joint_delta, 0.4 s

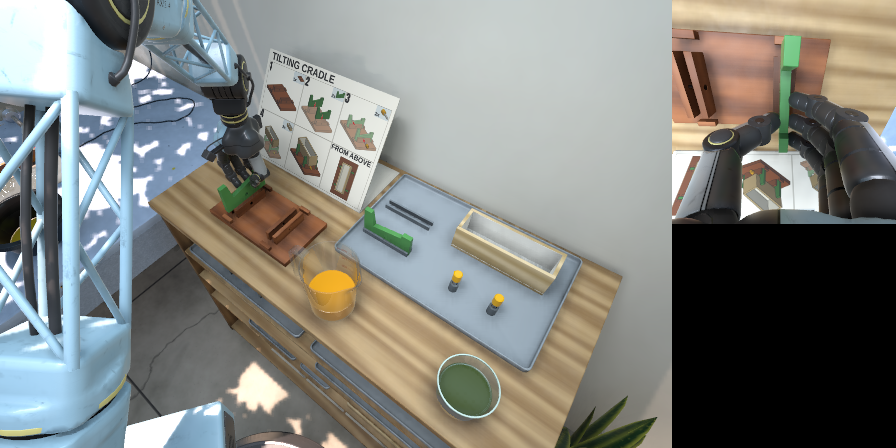R joints 25 37 11 99 -6 44 -49, 724 -200 97, 3 3 -100, 80 60 4, 6, tips 0 -16 175, 30 14 178, 0 14 178, -30 14 178. Torso joints 516. Base. Camera -10 -265 756, 62 -13 -78, -25 -97 -4

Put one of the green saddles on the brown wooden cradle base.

R500503500502500495500494t500517492i500490496m500490497r500491497 B500500500
